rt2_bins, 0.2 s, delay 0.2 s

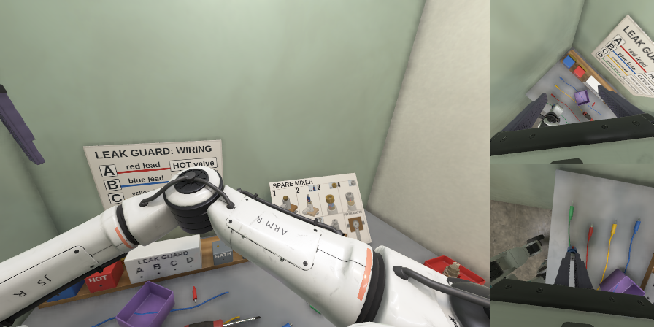R 427 107 87, 0 0 -100, 86 -51 0, 10. L 567 64 459, 31 -8 -95, 33 -93 19, 128. Base. Camera 136 -66 555, 66 -67 -33, -71 -70 0

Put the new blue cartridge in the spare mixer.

0 124 121 146 128 128 128 255 128 128 128 128 128 128 0 128 128 128
